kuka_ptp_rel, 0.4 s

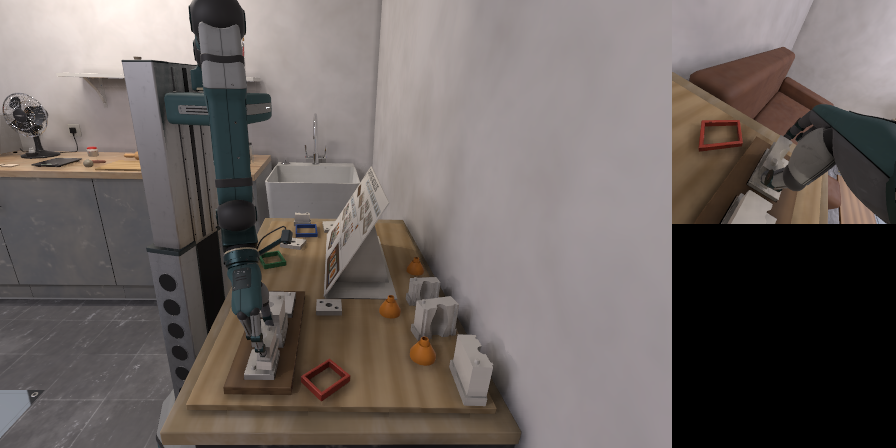R joints 58 79 91 -30 24, 385 -464 98, 25 6 -97, 23 -97 0, 35, tips 16 13 124, 14 79 125, 7 45 62. Torso joints 980. Base. Camera 626 -952 528, -21 91 -36, 97 24 2

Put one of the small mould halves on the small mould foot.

PTP_REL {A1 -0.17, A2 1.02, A3 -0.80, A4 -0.57, A5 -0.89}
GRIP(19.6)
